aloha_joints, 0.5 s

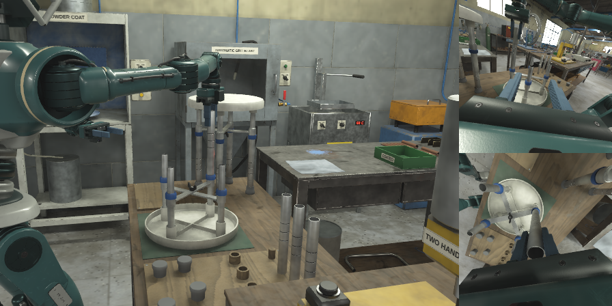R joints 94 18 -86 46 -91 96 -69, 622 -184 353, 0 0 -100, 99 12 0, 27. L joints 68 59 -101 91 12 54 -128, 457 143 292, 12 -99 0, -99 -12 0, 56. Torso joints 446. Base. Camera -476 -1082 607, 78 58 -25, 60 -80 2
[1.195, 1.034, -1.769, 1.580, 0.203, 0.939, -2.228, 0.51, 1.633, 0.317, -1.509, 0.807, -1.588, 1.673, -1.201, 0.24, 0.446, 0.000, 0.000, 0.000]

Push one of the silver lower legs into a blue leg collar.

[1.196, 1.036, -1.769, 1.583, 0.203, 0.938, -2.227, 0.51, 1.642, 0.316, -1.508, 0.805, -1.585, 1.682, -1.203, 0.00, 0.446, 0.000, 0.000, 0.000]
